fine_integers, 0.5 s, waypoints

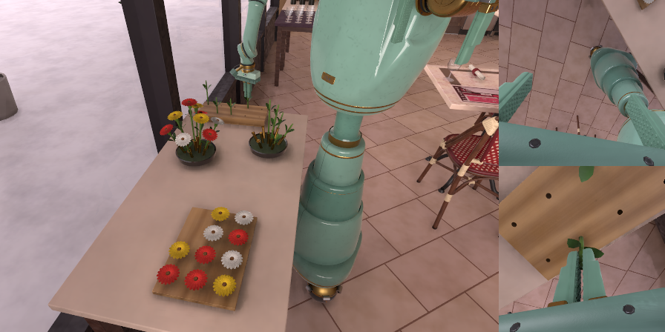R 178 -475 909, 0 0 -100, 47 -88 0, 5. L 312 386 1394, 0 0 -100, 0 -100 0, 110. Base. Camera 817 686 1551, -38 -68 -63, -87 49 0
17781,-47536,90880,-30475,-7597,55,495,31194,38618,139390,-31411,-22,37,11000,0,0,0

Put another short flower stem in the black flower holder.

17729,-47616,92688,-30513,-7585,33,0,31220,38587,139435,-31428,-2,20,11000,32,-16,3
